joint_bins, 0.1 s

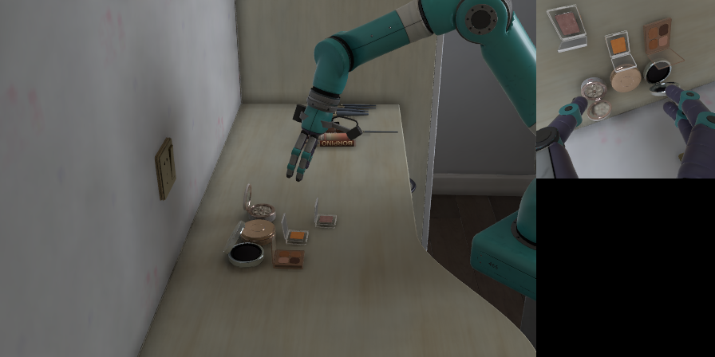R joints 58 27 90 5 57 -119, 360 -368 149, 36 -8 -93, 78 57 25, 76, tips 0 -45 122, 10 45 123, -10 45 123. Torso joints 450. Camera 1127 541 750, -53 -71 -46, -78 62 -4

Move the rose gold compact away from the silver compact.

127 136 124 133 123 92 182 128 128 128 128 128 128 128 128 128 128
